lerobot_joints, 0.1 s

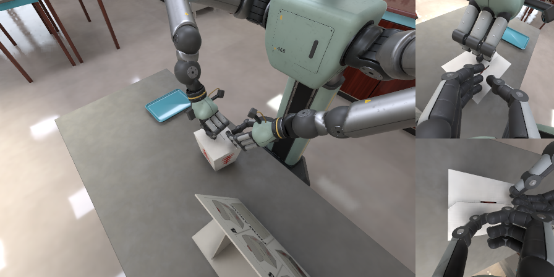R joints 114 28 -112 105 -50 25 77, 507 -2 966, -5 41 -91, -12 90 41, 0, tips 0 1 144, 23 11 108, 0 11 108, -23 11 108. L joints -43 136 21 138 9 -9 -168, 461 55 984, 37 -73 -57, -86 -51 9, 4, tips 0 12 145, 23 -10 146, 0 -10 147, -23 -11 147. Torso joints 677. Base. Camera 789 358 1531, -36 -50 -79, -78 62 -4
{"right_j1.pos": 113.6, "right_j2.pos": 27.7, "right_j3.pos": -112.1, "right_j4.pos": 104.9, "right_j5.pos": -49.6, "right_j6.pos": 24.5, "right_j7.pos": 76.9, "right_grip.pos": 0, "right_thumb_x.pos": 0.0, "right_thumb_y.pos": 1.3, "right_thumb_z.pos": 144.2, "right_index_x.pos": 23.0, "right_index_y.pos": 11.4, "right_index_z.pos": 108.2, "right_middle_x.pos": 0.0, "right_middle_y.pos": 11.5, "right_middle_z.pos": 108.0, "right_ring_x.pos": -23.0, "right_ring_y.pos": 11.0, "right_ring_z.pos": 108.3, "left_j1.pos": -43.2, "left_j2.pos": 135.5, "left_j3.pos": 20.5, "left_j4.pos": 138.4, "left_j5.pos": 8.8, "left_j6.pos": -9.1, "left_j7.pos": -167.8, "left_grip.pos": 4, "left_thumb_x.pos": 0.0, "left_thumb_y.pos": 11.8, "left_thumb_z.pos": 144.6, "left_index_x.pos": 23.0, "left_index_y.pos": -9.6, "left_index_z.pos": 146.1, "left_middle_x.pos": 0.0, "left_middle_y.pos": -10.4, "left_middle_z.pos": 146.9, "left_ring_x.pos": -23.0, "left_ring_y.pos": -10.9, "left_ring_z.pos": 146.9, "t1.pos": 677.5, "forward.pos": 0.0, "left.pos": 0.0, "turn_left.pos": 0.0}

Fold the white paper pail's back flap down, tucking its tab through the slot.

{"right_j1.pos": 113.6, "right_j2.pos": 27.6, "right_j3.pos": -112.1, "right_j4.pos": 104.9, "right_j5.pos": -49.7, "right_j6.pos": 24.6, "right_j7.pos": 77.0, "right_grip.pos": 0, "right_thumb_x.pos": 0.0, "right_thumb_y.pos": -1.8, "right_thumb_z.pos": 145.9, "right_index_x.pos": 23.0, "right_index_y.pos": 11.5, "right_index_z.pos": 108.1, "right_middle_x.pos": 0.0, "right_middle_y.pos": 11.3, "right_middle_z.pos": 107.8, "right_ring_x.pos": -23.0, "right_ring_y.pos": 11.2, "right_ring_z.pos": 107.8, "left_j1.pos": -42.9, "left_j2.pos": 135.3, "left_j3.pos": 20.4, "left_j4.pos": 138.4, "left_j5.pos": 8.6, "left_j6.pos": -8.9, "left_j7.pos": -167.8, "left_grip.pos": 3, "left_thumb_x.pos": 0.0, "left_thumb_y.pos": 12.3, "left_thumb_z.pos": 144.6, "left_index_x.pos": 23.0, "left_index_y.pos": -10.0, "left_index_z.pos": 146.2, "left_middle_x.pos": 0.0, "left_middle_y.pos": -9.9, "left_middle_z.pos": 146.2, "left_ring_x.pos": -23.0, "left_ring_y.pos": -10.8, "left_ring_z.pos": 146.9, "t1.pos": 677.3, "forward.pos": 0.0, "left.pos": 0.1, "turn_left.pos": 0.0}
